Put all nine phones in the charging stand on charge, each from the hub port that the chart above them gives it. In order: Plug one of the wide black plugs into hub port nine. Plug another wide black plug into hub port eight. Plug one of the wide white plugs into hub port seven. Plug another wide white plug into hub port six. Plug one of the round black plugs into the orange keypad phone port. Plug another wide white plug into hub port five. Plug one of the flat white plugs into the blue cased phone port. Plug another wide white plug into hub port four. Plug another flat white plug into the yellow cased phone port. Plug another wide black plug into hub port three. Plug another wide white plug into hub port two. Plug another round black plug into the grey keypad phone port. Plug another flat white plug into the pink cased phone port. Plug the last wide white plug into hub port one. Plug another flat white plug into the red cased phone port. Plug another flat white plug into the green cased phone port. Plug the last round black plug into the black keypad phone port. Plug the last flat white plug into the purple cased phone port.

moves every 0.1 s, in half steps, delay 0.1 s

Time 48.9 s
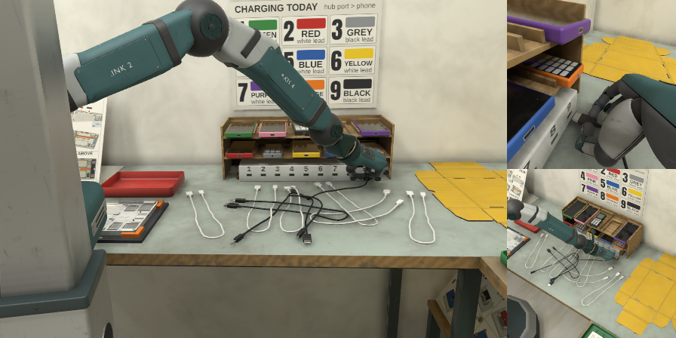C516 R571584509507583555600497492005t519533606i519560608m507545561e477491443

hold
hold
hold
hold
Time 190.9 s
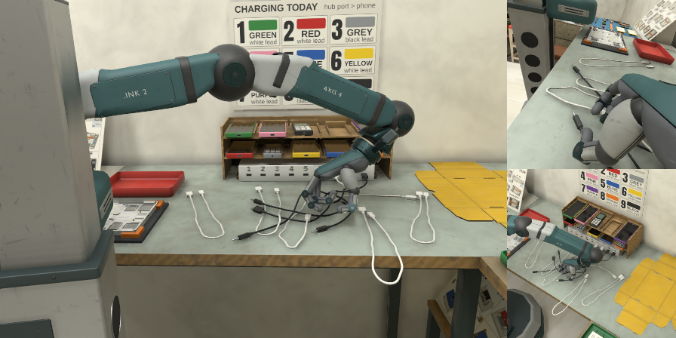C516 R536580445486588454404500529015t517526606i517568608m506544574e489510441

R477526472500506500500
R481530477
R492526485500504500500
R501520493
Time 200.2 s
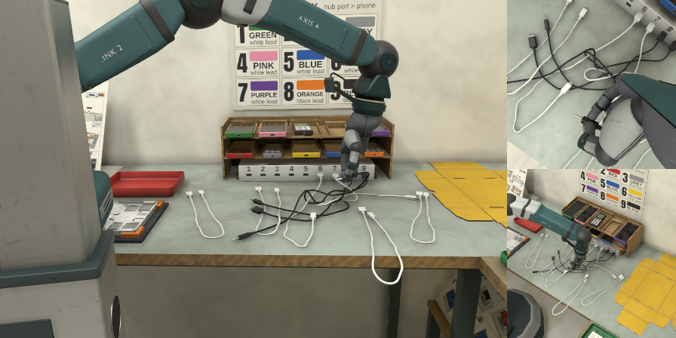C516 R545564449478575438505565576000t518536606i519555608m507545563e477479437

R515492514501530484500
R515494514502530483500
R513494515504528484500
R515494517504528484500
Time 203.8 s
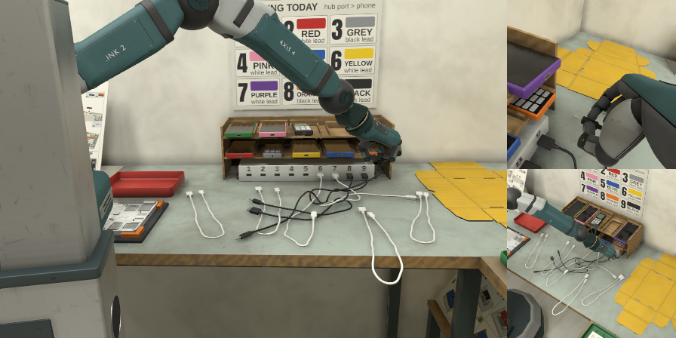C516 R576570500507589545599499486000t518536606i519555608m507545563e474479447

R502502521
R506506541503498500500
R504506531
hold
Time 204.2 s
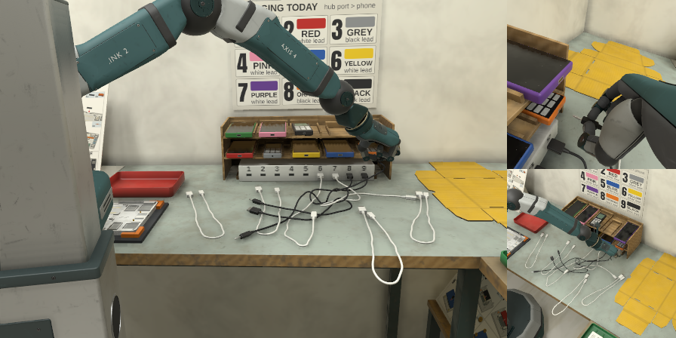C516 R576571505506588546599500487000t518536606i519555608m507545563e475482449

hold
R500500500500500500500
hold
hold
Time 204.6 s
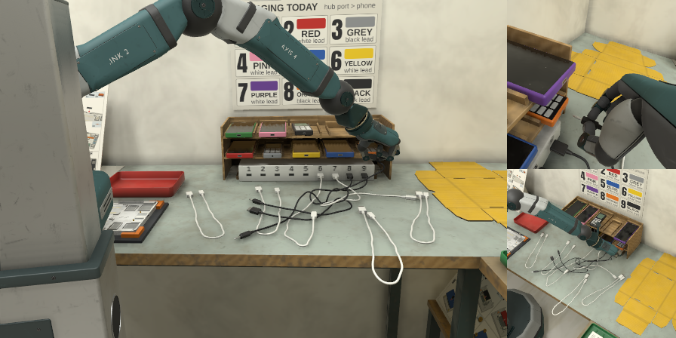C516 R576571506506588547599500487000t518536606i519555608m507545563e475482450

hold
hold
hold
hold
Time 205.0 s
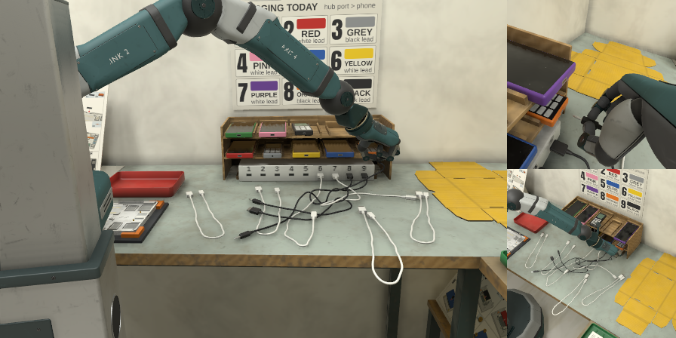C516 R576571506506588547599500487000t518536606i519555608m507545563e475482450

hold
hold
hold
R502500507499498501500
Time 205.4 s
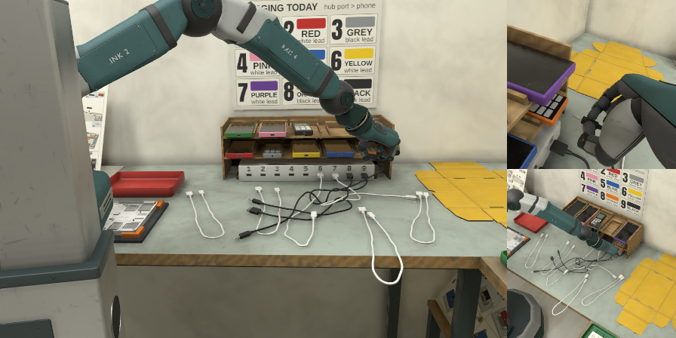C516 R576571506506588547599500487000t518536606i519555608m507545563e475482450

R502500513496496502500
R500500514497496500500
R500498514499496499500
R502498513
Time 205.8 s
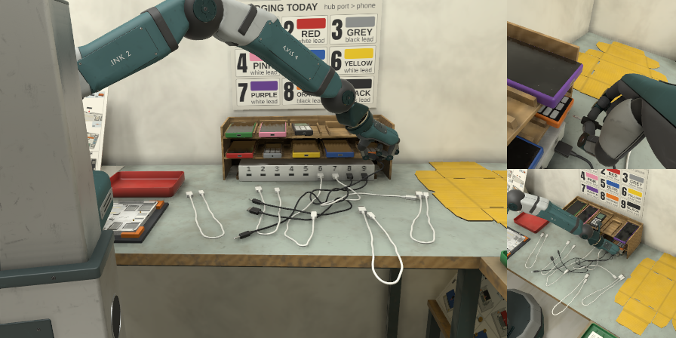C516 R577571508505589545599500490000t518536606i519555608m507545563e475483451

R502500510
R500500508
R499500507500500500500
R499500507
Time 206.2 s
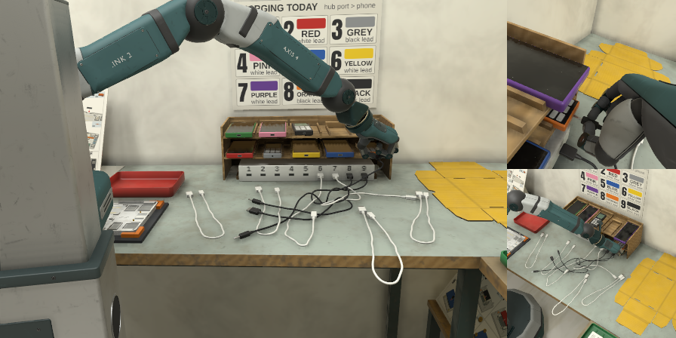C516 R577571510504589545600500491000t518536606i519555608m507545563e475485452

R500500508500498500500
R500498508
R500498508
hold
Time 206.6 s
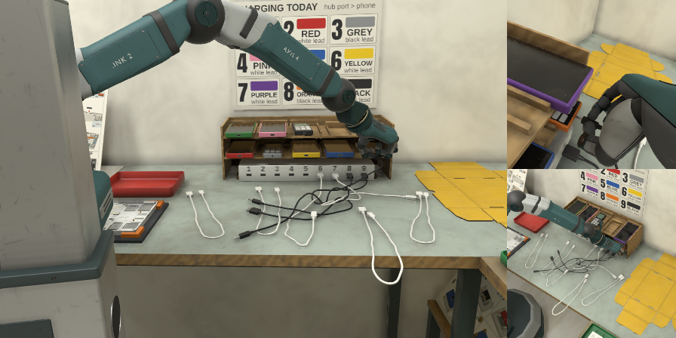C516 R577571511504589545600500492000t518536606i519555608m507545563e476485452

hold
R500498503
hold
hold
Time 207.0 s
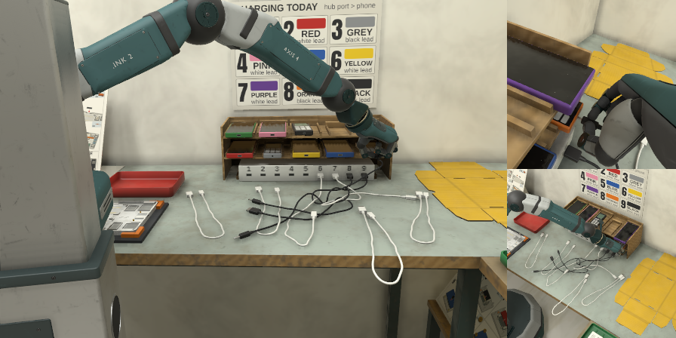C516 R577571512504589545600500492000t518536606i519555608m507545563e476486453

hold
hold
hold
hold
R500500506
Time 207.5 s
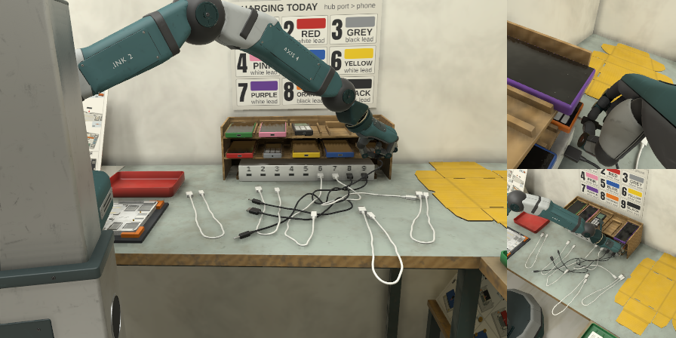C516 R577571512504589545600500492000t518536606i519555608m507545563e476486453

R500498508
R500498511500498500500
R500500511
R502500513
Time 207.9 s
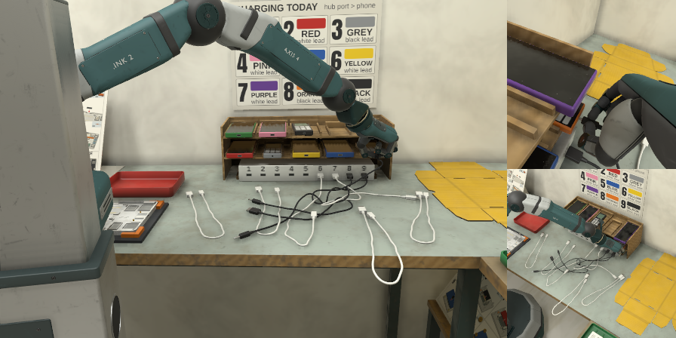C516 R577571512503589545600500492000t517536606i519555608m507545563e476486453

R500500514500498500500
R500500514
R502500513
hold
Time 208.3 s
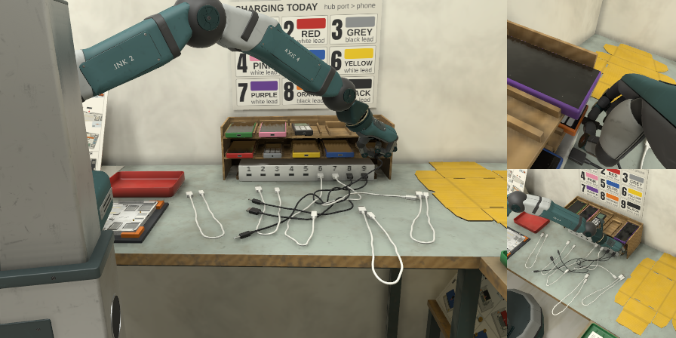C516 R577571514503589545600501493000t517536606i519556609m507545563e476487453

Rt504520488i505480485
R500500506
R500500500
hold
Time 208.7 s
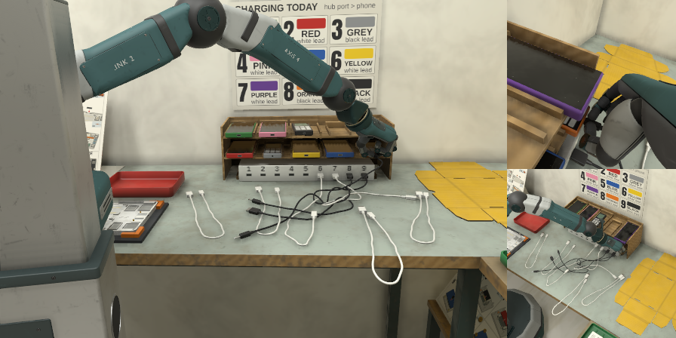C516 R577571514503589545600500493000t516536606i519555608m507545563e476487454

R500500500
hold
hold
hold
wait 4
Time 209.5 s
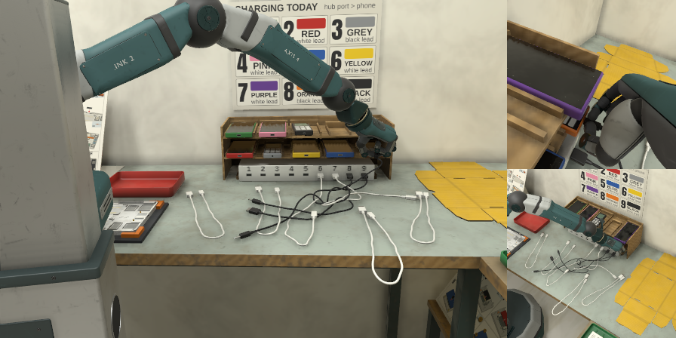C516 R577571514503589545600500493000t516537606i519554608m507545563e476487454

Rt502510495i502490494
Rt500499500i500500501
Rt500498500i500502500
Rt500495502i499504500
Rt500492501i498511499m500499503
Rt500491501i498511499m500500506
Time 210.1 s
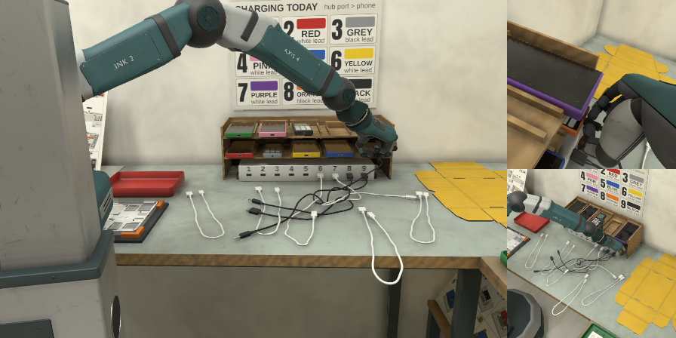C516 R577571514503589545600500493003t516533607i519558608m507545563e476487454

Rt501497499i499506499m500500506
Rm500500506
R499494499i500499500m500499505
R498484496m500499504
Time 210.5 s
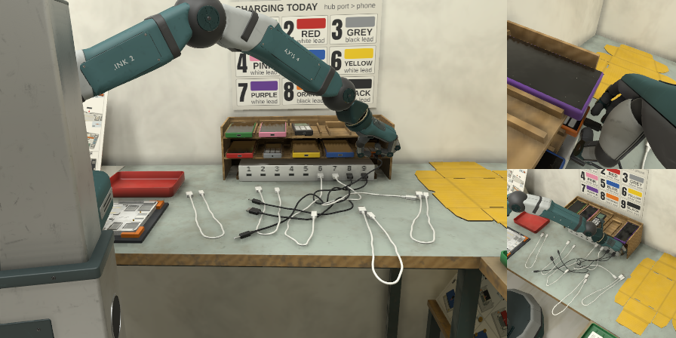C516 R577571514503589545600500493012t517528607i517566607m507544570e476487454

R500476492t500501500
R501470490500502500500m500500502
R492478476501504501500
R476500455503508500500
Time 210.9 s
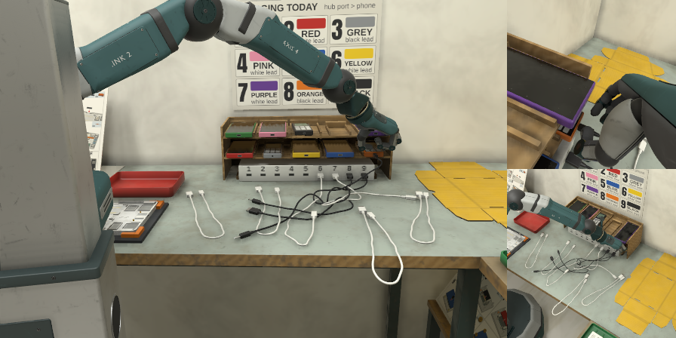C516 R577566513503589545600500492011t517529607i517565608m507543574e475484452

R467514439504510498500
R462518426506512500500
R461520422506514500500
R461520422506514500500
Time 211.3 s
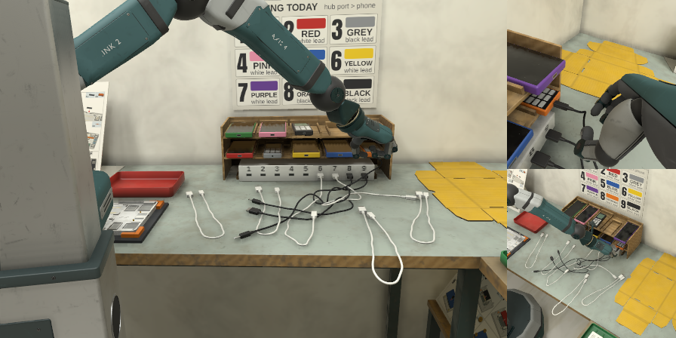C516 R571568501507588548599500485011t517529607i517565608m507543574e471475447

R461522422506514500500
R461522422506514500500
R461520422506516500500
R461520422507516498500
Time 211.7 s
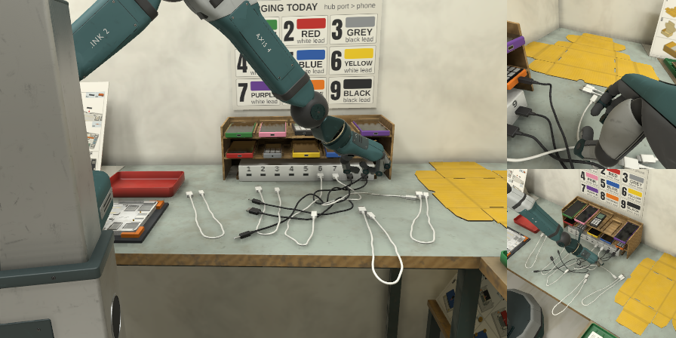C516 R561573482514585551596500473011t517529607i517565608m507543574e467468441

R459522423507516498500
R461522425504516498500
R465520432504514498500
R473514444503512500500
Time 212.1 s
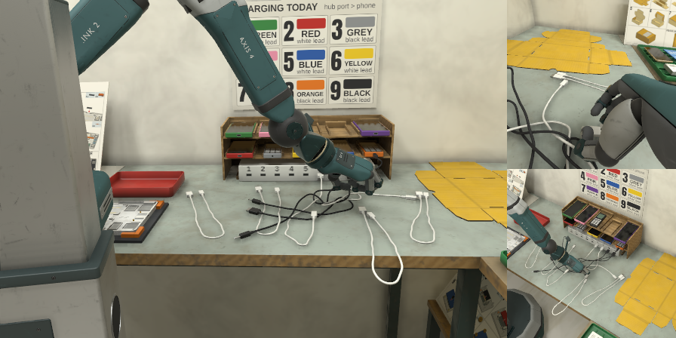C516 R553577466522582553592500462011t517529607i517565608m507543574e465464435

R483510462501508499500
hold
hold
hold
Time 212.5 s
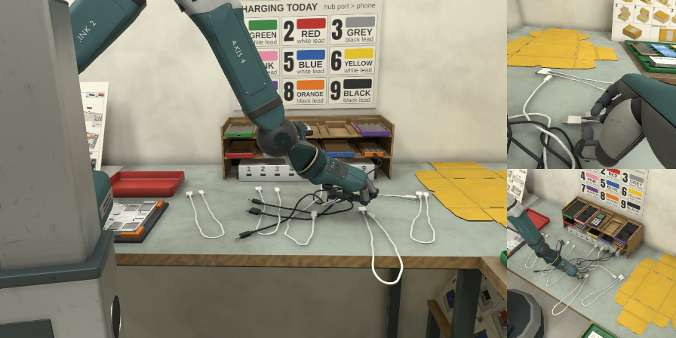C516 R550579460525581553590500457011t517529607i517565608m507543574e465463432

hold
hold
R514508511497496503500t500498500i500501500
R529518522493492504500
R536528526490490505500
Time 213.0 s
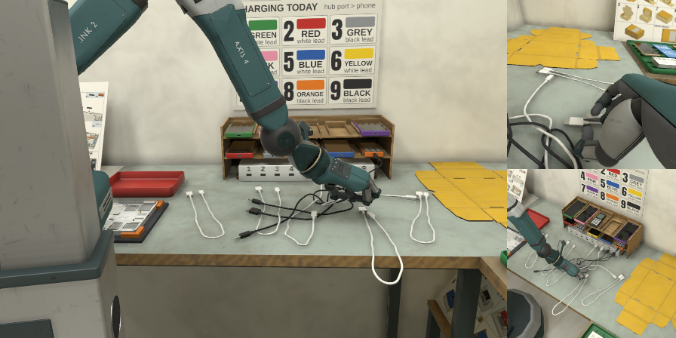C516 R552580461523582552591500459012t517528606i517566608m507543574e465464432

R533532523492490503500
R519532515
R506530505
R500518500500500500500
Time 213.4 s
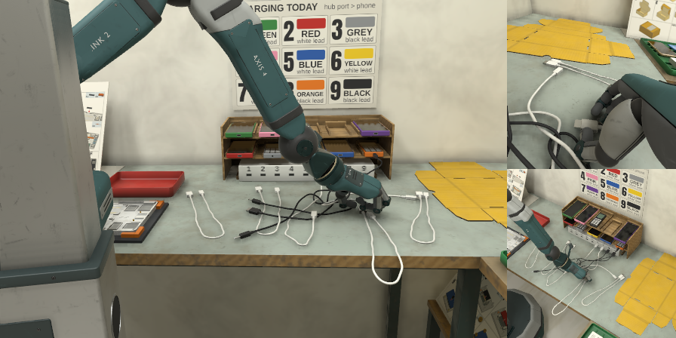C516 R557587465518585549593500464013t517527607i517566608m507543575e471470435

hold
hold
hold
Rm499501500
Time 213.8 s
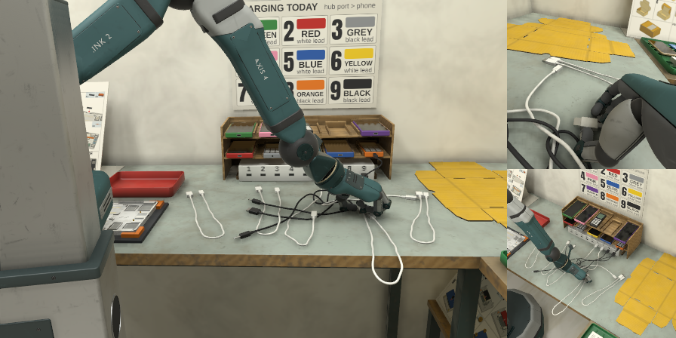C516 R558588465519585549593500464013t517527607i517566608m506543574e472472435

hold
hold
Rm500500501
Rt500505500i500495500
hold
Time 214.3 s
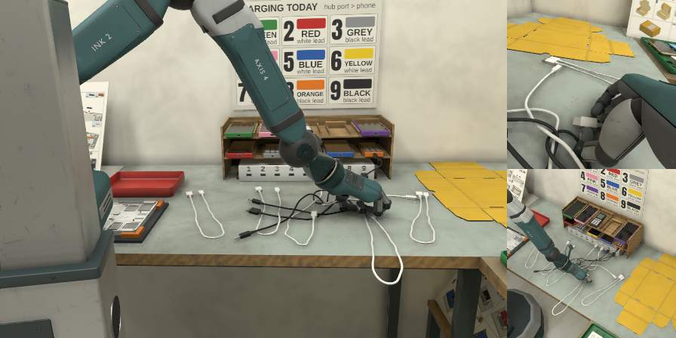C516 R558588464519585549593500464013t517527607i517566608m506544573e472472435

R497502506i500495500
Ri501495500
Rt500502500i501495500
Rt500501500i500497500
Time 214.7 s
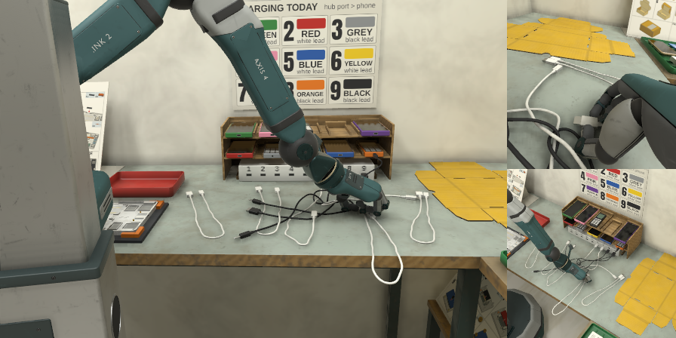C516 R557588465519585549593500464006t518531607i518562608m506543574e472472435

Rt500506497i501492496m500500499
Rt502514492i503485491m501500497
Rt502521488i504480487
Rm500500497
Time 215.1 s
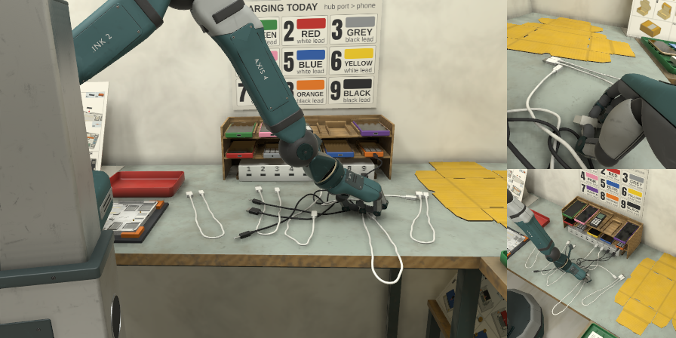C516 R557588465519585549593500464005t518532607i518559608m506544573e472472435

Rm500500497
R497500503i504480487m500500497
R497482503m500500497
R494460503500500500500t501519489i503481488m500500497
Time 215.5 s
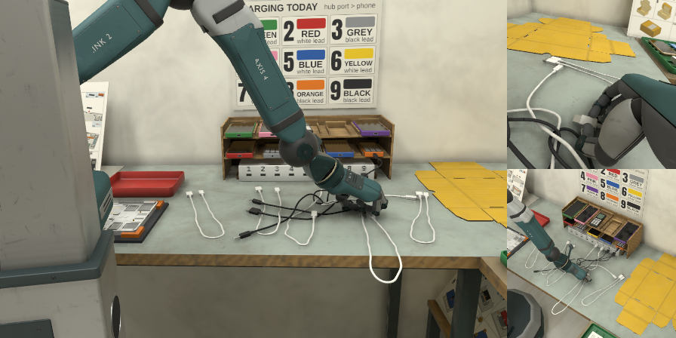C516 R557588465519585549593500464004t519533607i519559608m506544570e472472435

R485446510500498500500t501515491i503485491m500500497
R472448521501496499500t500511494i502489494m500500497
R454460537503494500500t500509494i501490494m500500497
R436472550503490500500i502490494m500500497
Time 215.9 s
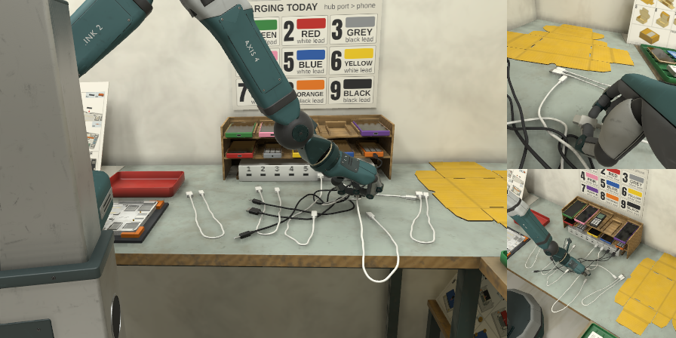C516 R555579467518585549594500465004t519532607i519559609m506544566e466465435

R428488562503486500500m500501498
R428502564500484500500t500512494i502488493
R441508557500486500500t501514492i503486491
R456506544501490501500t501516491i504484490
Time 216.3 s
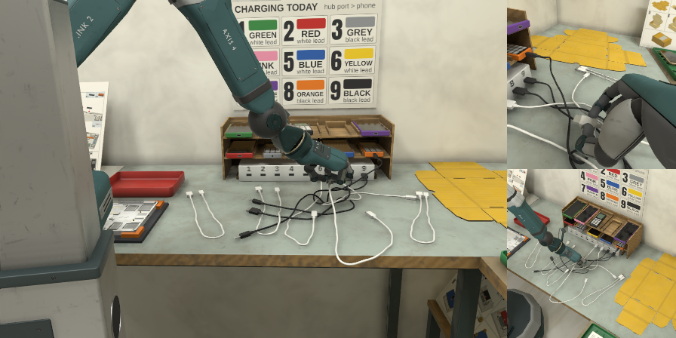C516 R542575478514584552596500473005t518532607i519559609m506544563e458459438

R475502526501494501500t501512494i503488493m500501499
Rt500510495i502490494
hold
hold
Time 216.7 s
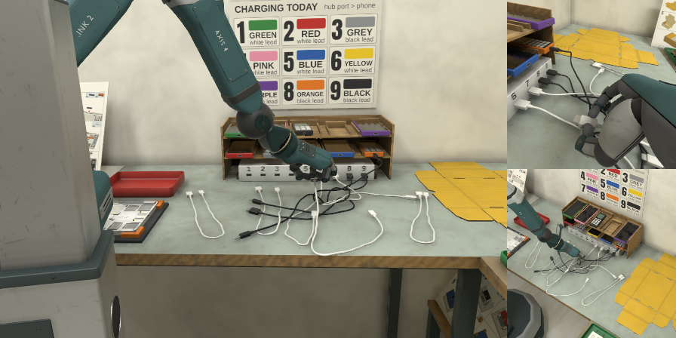C516 R534576485511584553598501479005t519532607i520559609m506546562e457459441

hold
hold
hold
B506500500
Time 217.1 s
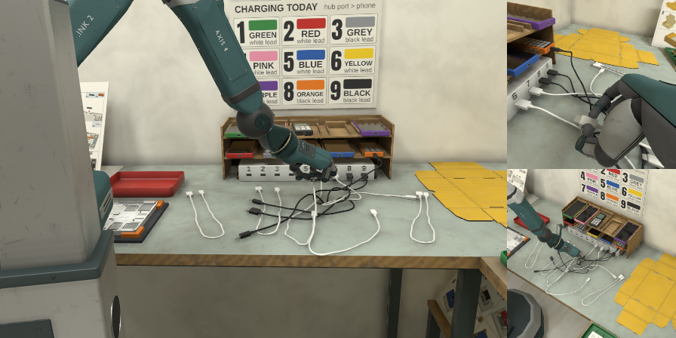C516 R534576485511584553598501479005t518532607i518559609m506546562e457459441

B520500500
B535500500
B544500500
B543500500
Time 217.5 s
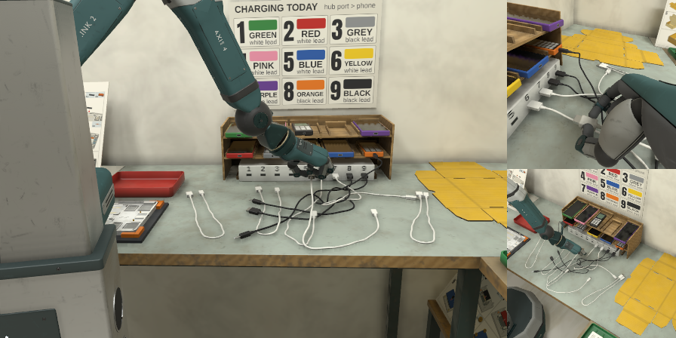C516 R533576493511584553598501479005t518532607i518559609m506546562e455459449

B534500500
B518500500
hold
hold
